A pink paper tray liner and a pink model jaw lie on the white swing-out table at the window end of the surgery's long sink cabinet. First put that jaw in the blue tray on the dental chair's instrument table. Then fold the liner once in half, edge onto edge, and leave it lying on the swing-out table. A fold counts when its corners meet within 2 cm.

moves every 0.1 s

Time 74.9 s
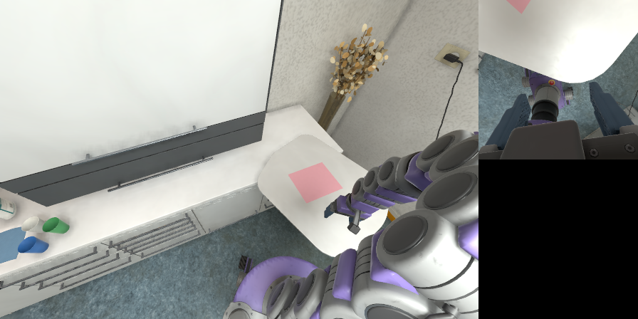C555 R595679304500600500597500474077e587560284 E517554

R505496538500490500500
R505495543500488500493
R507494548501487499500
R506495548501487500493
R506495548501487500500
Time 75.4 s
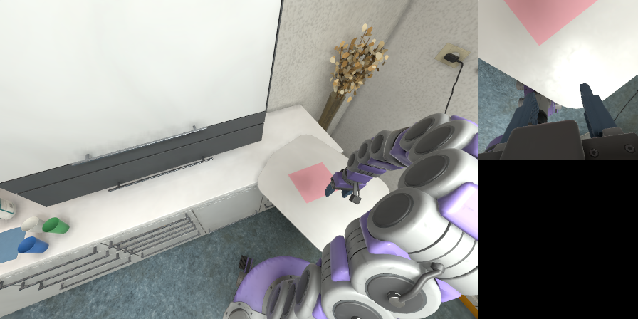C555 R599677329499600499600501497058e589563297 E517554

R506495549501487499493
R506495549501487499500
R506495549501487499494
R506494548501487499500
R506495548501487499494
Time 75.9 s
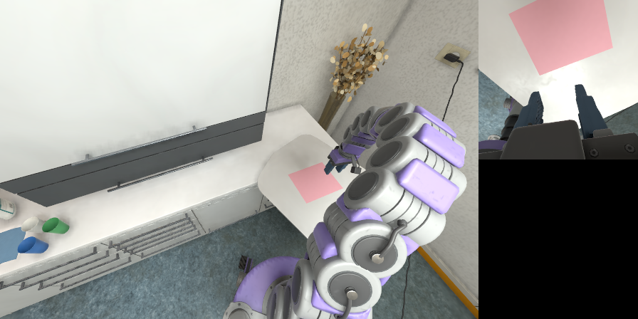C555 R602675356499600499598501521041e588570313 E517554

R506495547501487499500
R505496543501488499497
R503496534501491499500
R502497524501493499500
R501498512
